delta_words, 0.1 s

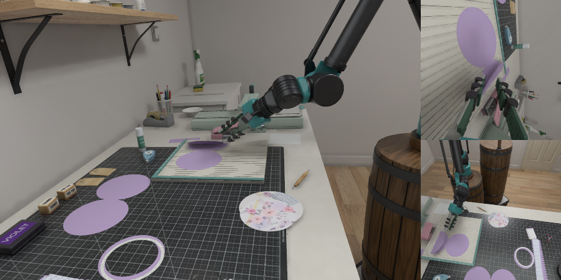R 25 319 937, -70 58 41, -34 -79 52, 26. Camera 395, -3 34 94, 100 9 0

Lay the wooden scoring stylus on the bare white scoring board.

R right 19 up 29 near 11 open 14
